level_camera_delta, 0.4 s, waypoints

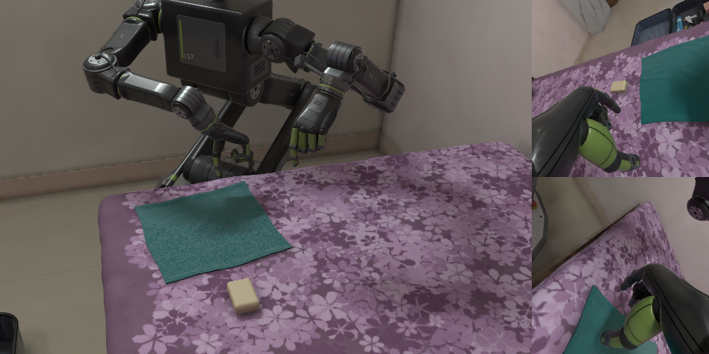R -68 798 1282, 13 95 -30, 92 0 40, 47, tips 15 4 124, 15 89 125, 6 43 74, -10 40 66, -21 39 60. L 99 651 1121, 0 100 1, 62 0 79, 48, tips 15 -3 124, 15 -89 125, 6 -44 74, -10 -40 66, -21 -39 60. Camera 861, 1 54 84, 100 -1 0

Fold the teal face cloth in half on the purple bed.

R500517498500500499474t500518500i500483500m500500500r500500500l500500500 L458595453499535500472t500479500i500517500m500500500r500500500l500500500
